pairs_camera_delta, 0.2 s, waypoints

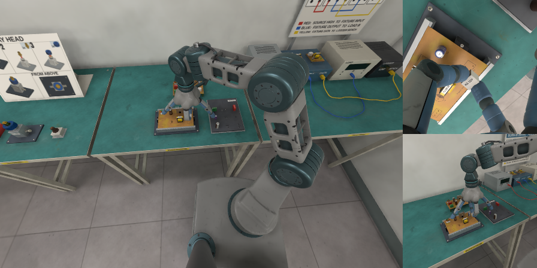R -55 -88 703, 0 52 85, -8 85 -52, 11, tips 0 -15 158, 107 0 151, 0 16 157, -114 0 147. Camera 649, 0 -51 -86

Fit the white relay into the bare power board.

position x=-3 y=+1 z=+3 rotation rx=+0.0 ry=-3.3 rz=-5.6 grip=-11 thumb thumb_x=+0 thumb_y=+4 thumb_z=-2 index index_x=+0 index_y=+0 index_z=+0 middle middle_x=+0 middle_y=-8 middle_z=-4 ring ring_x=+0 ring_y=+0 ring_z=+0
